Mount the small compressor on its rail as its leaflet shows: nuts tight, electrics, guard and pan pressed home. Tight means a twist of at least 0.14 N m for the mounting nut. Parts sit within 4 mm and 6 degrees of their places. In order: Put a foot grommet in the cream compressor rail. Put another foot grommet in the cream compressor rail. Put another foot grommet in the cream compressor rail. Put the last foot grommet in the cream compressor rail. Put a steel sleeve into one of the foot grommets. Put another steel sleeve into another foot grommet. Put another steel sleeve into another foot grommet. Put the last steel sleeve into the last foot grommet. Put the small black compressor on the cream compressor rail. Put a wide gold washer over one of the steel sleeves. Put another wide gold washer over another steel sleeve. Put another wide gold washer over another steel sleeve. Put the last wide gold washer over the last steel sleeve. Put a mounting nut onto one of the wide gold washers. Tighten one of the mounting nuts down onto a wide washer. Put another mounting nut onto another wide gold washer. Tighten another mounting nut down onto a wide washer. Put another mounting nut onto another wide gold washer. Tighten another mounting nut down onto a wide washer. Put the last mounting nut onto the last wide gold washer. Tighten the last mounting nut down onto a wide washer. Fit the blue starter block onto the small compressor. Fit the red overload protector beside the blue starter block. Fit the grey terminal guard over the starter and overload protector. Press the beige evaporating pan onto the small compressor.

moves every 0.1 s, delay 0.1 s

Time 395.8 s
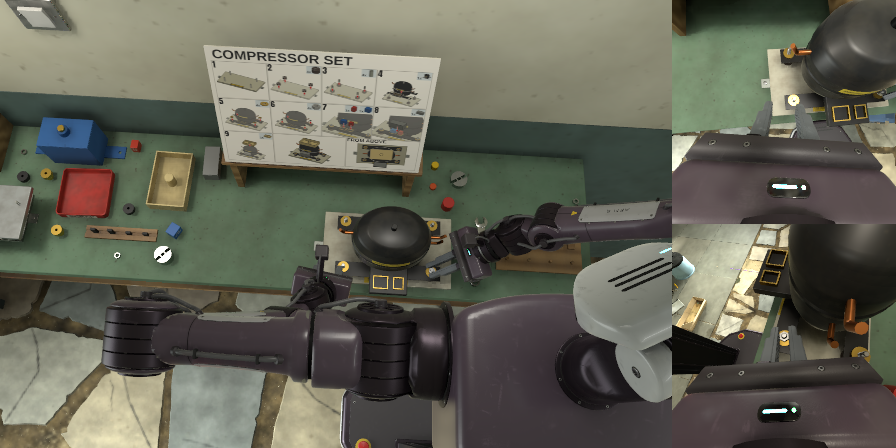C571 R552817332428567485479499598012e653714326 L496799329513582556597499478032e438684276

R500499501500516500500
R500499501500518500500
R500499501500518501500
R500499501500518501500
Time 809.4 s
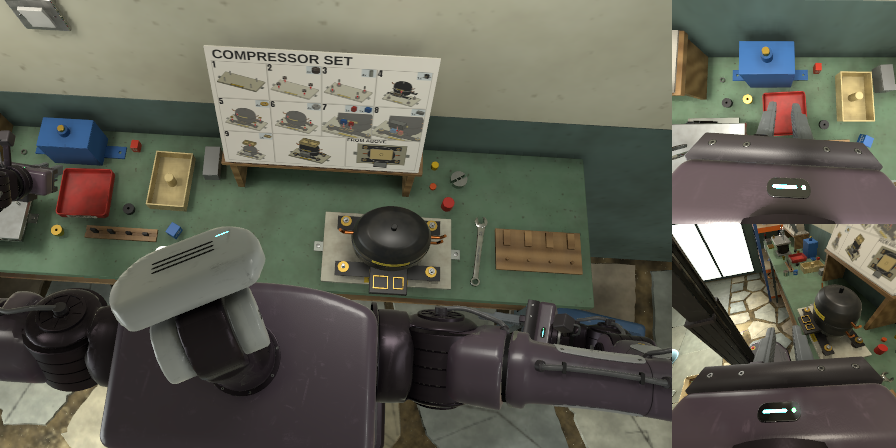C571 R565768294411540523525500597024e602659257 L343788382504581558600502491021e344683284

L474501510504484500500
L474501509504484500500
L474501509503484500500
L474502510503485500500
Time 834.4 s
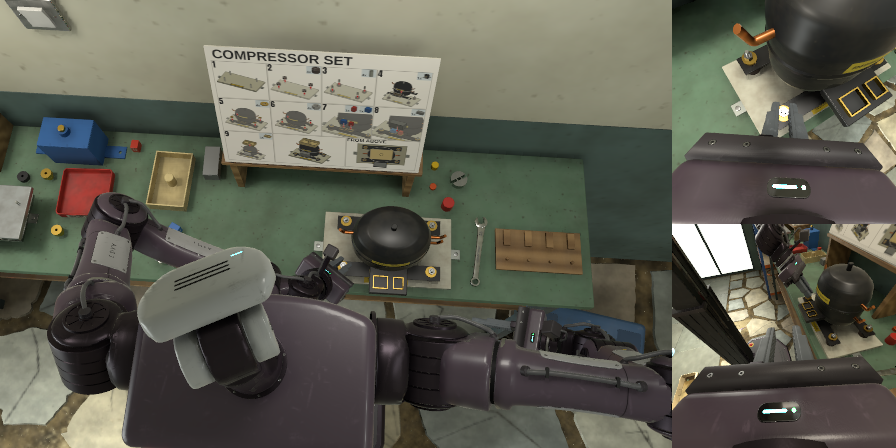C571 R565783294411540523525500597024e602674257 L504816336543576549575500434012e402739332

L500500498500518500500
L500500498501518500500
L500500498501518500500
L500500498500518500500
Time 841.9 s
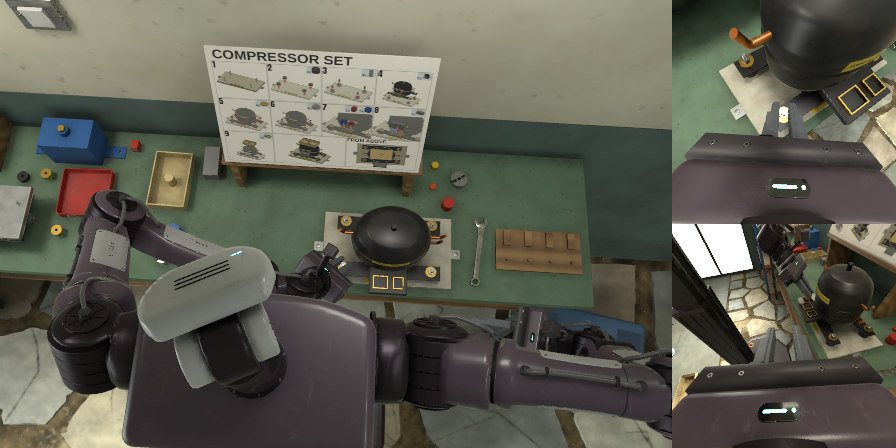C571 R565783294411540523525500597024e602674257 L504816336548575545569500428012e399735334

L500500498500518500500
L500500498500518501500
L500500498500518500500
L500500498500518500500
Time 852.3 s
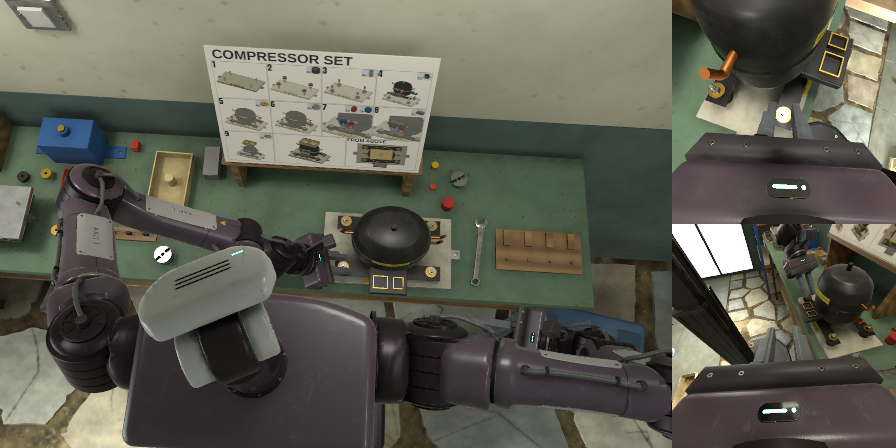C571 R565783294411540523525500597024e602674257 L505817336563576518528499404021e395726338

L499500500501481500500
L499499500501482500500e506512495
L498499500500482500500
L498499500500482500500
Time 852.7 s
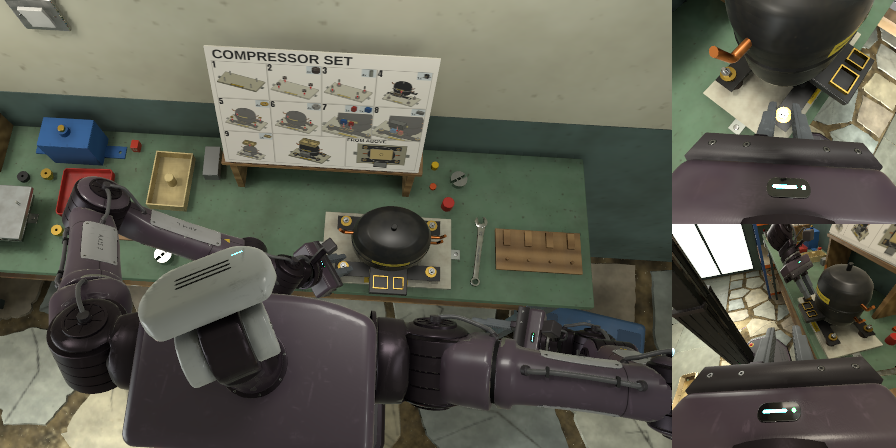C571 R565783294411540523525500597024e602674257 L505817336556576533551500414021e396731336

L499500499501482500500
L499499500501481500500
L498499500500481500500
L498500500500482500500
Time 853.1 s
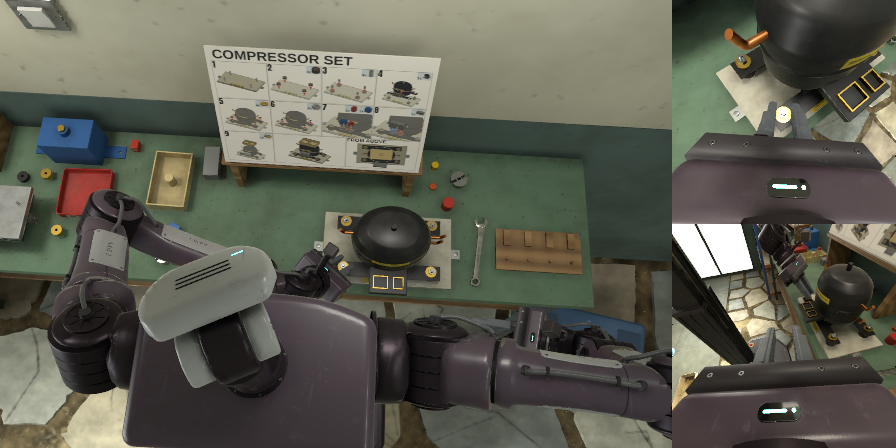C571 R565783294411540523525500597024e602674257 L504817336542576549576500435021e401739332

L498500500501482500500
L498499500501481500500
L498499500500481500500
L499500500500482500500
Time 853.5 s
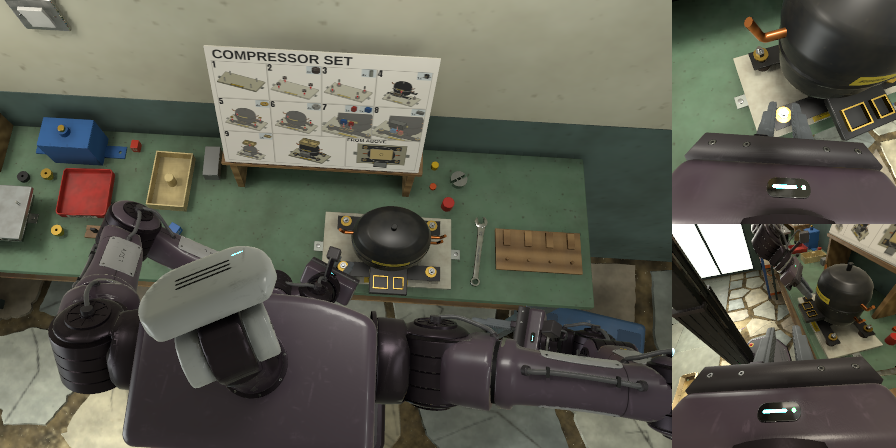C571 R565783294411540523525500597024e602674257 L504817337526576560592500460021e408744329

L498500499500482500500
L498499499501481500500
L498499499501481500500
L498499499500482500500
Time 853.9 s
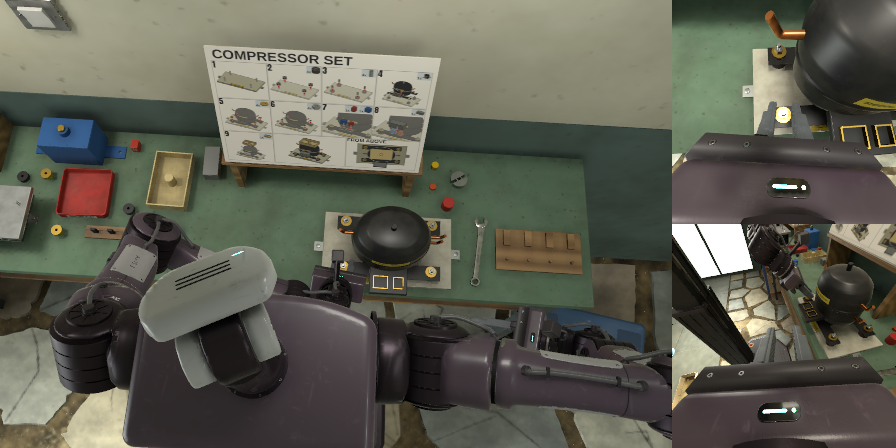C571 R565783294411540523525500597024e602674257 L504817337508576565599500487021e417749325

L498500500500482500500
L498500499500482500500
L498499499500484500500
L498499499500488500500
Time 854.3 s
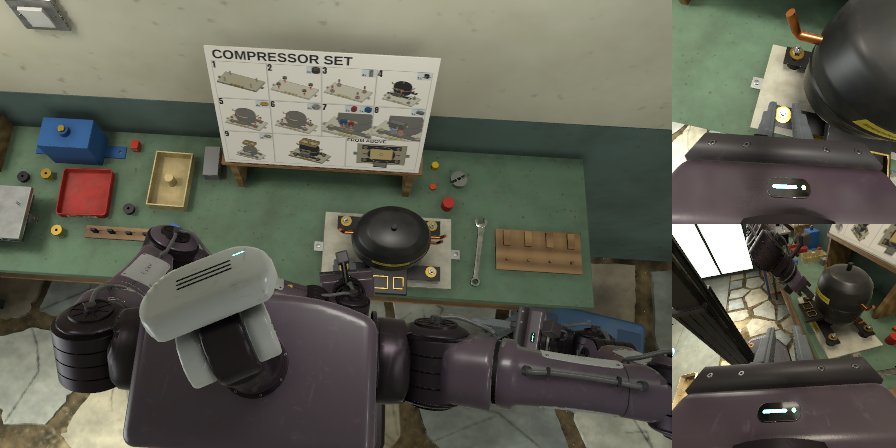C571 R565783294411540523525500597024e602674257 L503817337490576565599500514021e424752321

L498499498500494500500
L499499499501498500500
hold
L499499500500500500479
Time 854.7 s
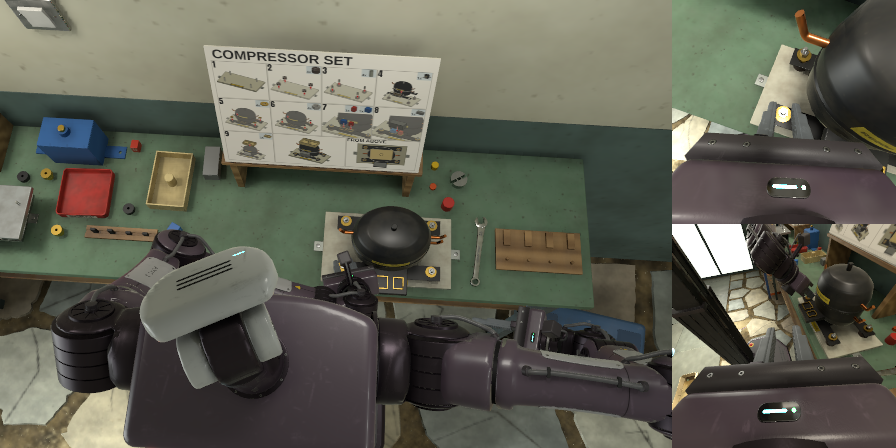C571 R565783294411540523525500597024e602674257 L503817337487575564598500520021e425753320

hold
hold
hold
hold
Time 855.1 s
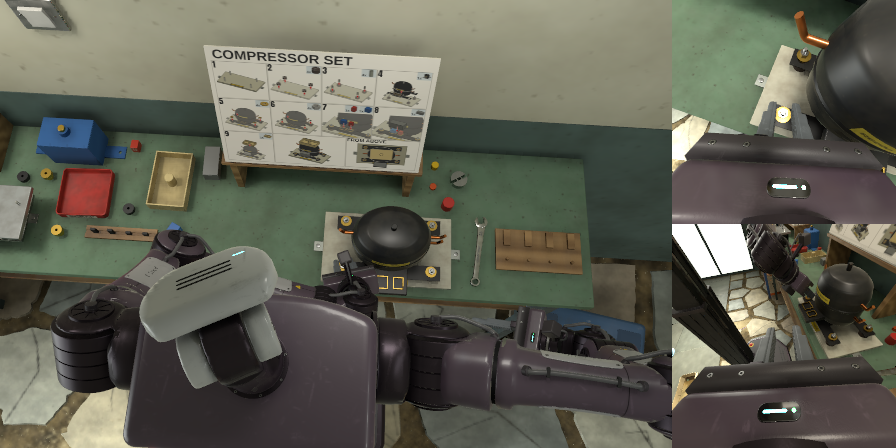C571 R565783294411540523525500597024e602674257 L503817337486576564598500520013e425753320

hold
L500500499500501500500
L500500499500505500500
L500500499500511500500
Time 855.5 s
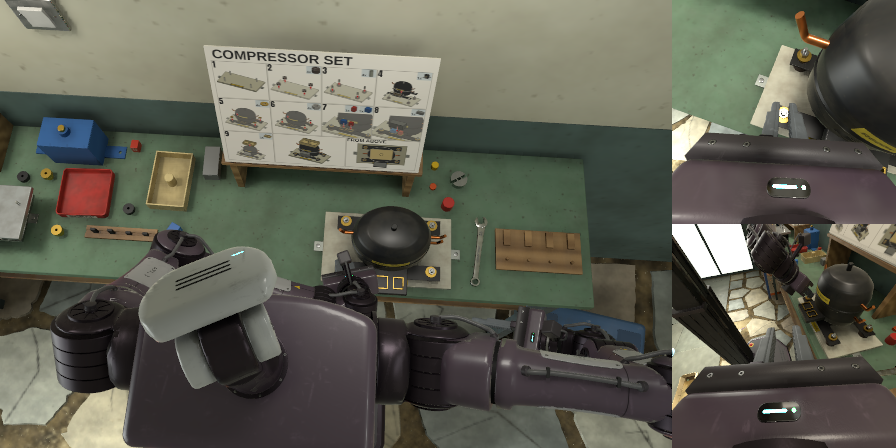C571 R565783294411540523525500597024e602674257 L503817337488576564599500517012e425752320

L500500499500515500500
L501500499500517500500
L501500499500519500500
L501500499500519500500
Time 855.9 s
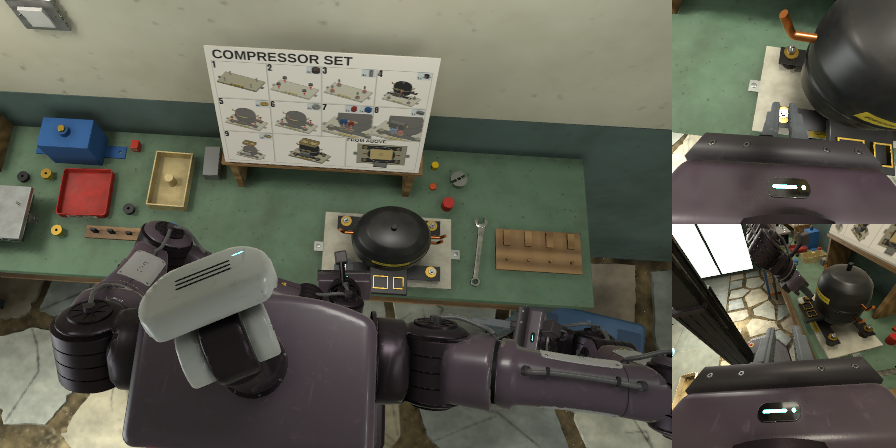C571 R565783294411540523525500597024e602674257 L503817337505576565600500491012e418749325

L501500499500518500500
L501500499500518500500
L501500499500519500500e482492506
L501500498500519500500
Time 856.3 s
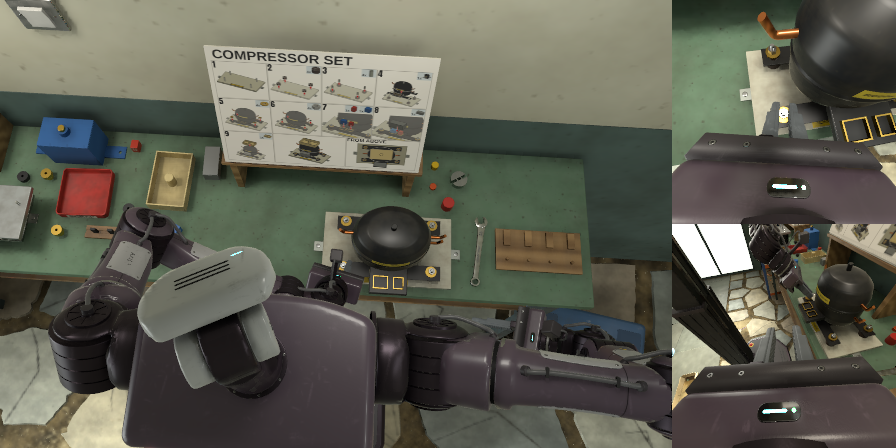C571 R565783294411540523525500597024e602674257 L504817337524576561593500463012e410745329

L501500498500518500500
L500500498500518500500
L500500498500519500500
L500500498500518500500
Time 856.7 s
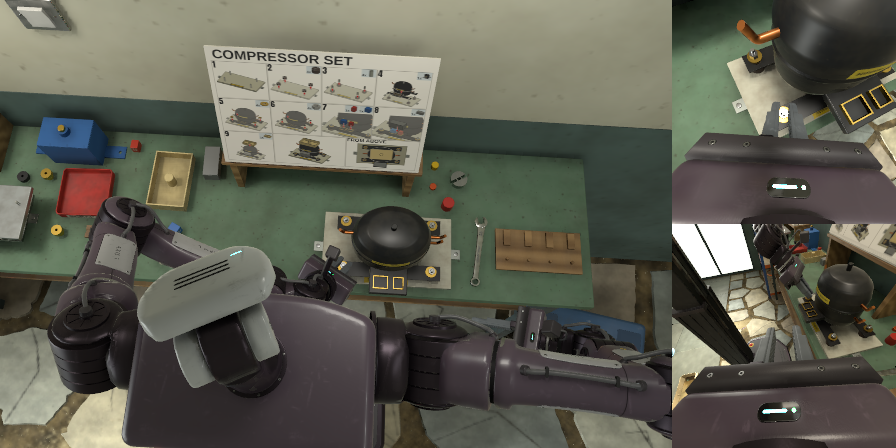C571 R565783294411540523525500597024e602674257 L504817337540576551578500438012e403739332

L500500498500518500500
L500499498500518500500
L500499498500518500500
L500499498500518500500
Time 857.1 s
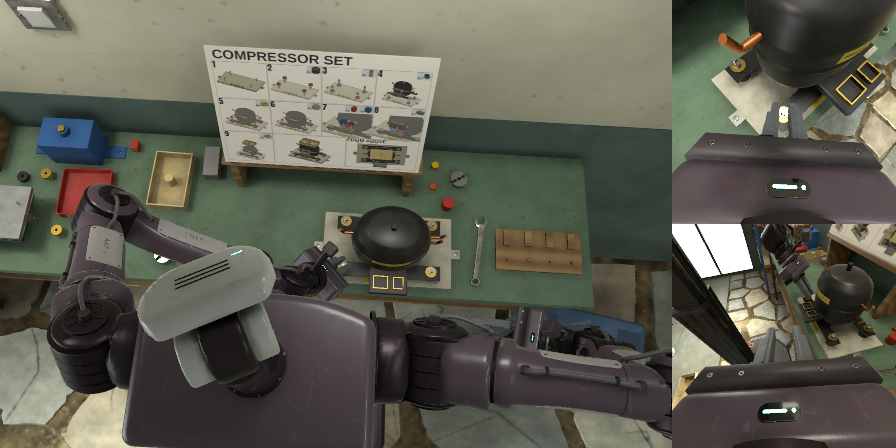C571 R565783294411540523525500597024e602674257 L505817336553576538558500418012e398733335

L500500498500518500500
L500500498500518500500
L500500498500518500500
L500500498500518500500
